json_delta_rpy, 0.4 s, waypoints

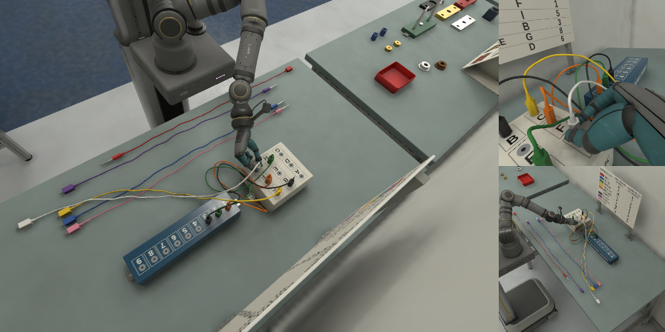R 572 -36 88, 77 19 -61, 26 -97 2, 2, tips 14 30 104, 14 50 105, 6 38 52. Base. Camera 804 -329 747, -33 36 -87, 62 78 10

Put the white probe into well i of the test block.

{"arm": {"position": {"x": 0.5, "y": 0.1, "z": -1.0}, "rotation": {"roll": 0.0, "pitch": 0.2, "yaw": 0.0}, "grip": 0.09, "thumb": {"thumb_x": 0.1, "thumb_y": -5.3, "thumb_z": 0.1}, "index": {"index_x": 0.0, "index_y": 4.5, "index_z": 0.1}, "middle": {"middle_x": 0.0, "middle_y": 0.0, "middle_z": -0.1}}, "base": {"forward": 0.0, "left": -0.2, "turn_left": 0.0}}
